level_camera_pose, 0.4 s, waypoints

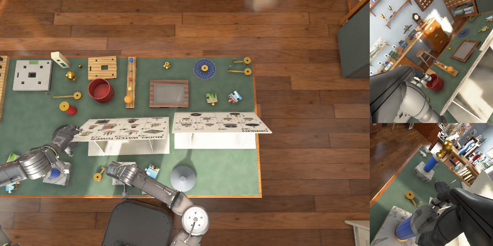R -304 1155 4, 1 100 0, -97 1 26, 51, tips 13 7 105, 20 71 105, 6 71 105, -8 36 47, -18 35 43. L -420 957 118, 0 100 0, -26 0 -97, 81, tips 13 10 103, 18 -89 104, 3 -90 105, -11 -90 102, -24 -88 86. Base. Camera 2115, 0 98 20, 100 0 0
R424789251501600500403501526051t500500500i500500500m500500500r500500500l500500500 L395739279500600500474500403081t500500500i500500500m500500500r500500500l500500500 B500500500

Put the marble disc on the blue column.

R424790251501600500403501526036t501522497i499487499m500489498l500499501
